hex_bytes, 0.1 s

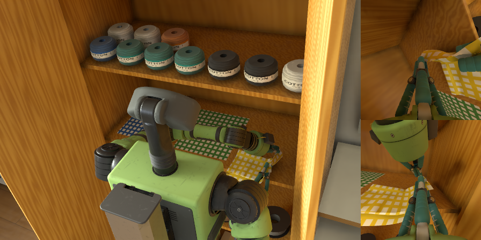R 180 994 969, 51 -33 79, 48 -65 -58, 4. L 223 987 1043, 66 66 36, -35 69 -63, 2. Camera 1073, -8 61 79, 99 13 0

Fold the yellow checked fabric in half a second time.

83B7E480881F82E74BFF57B47E77C082081A79FFFF
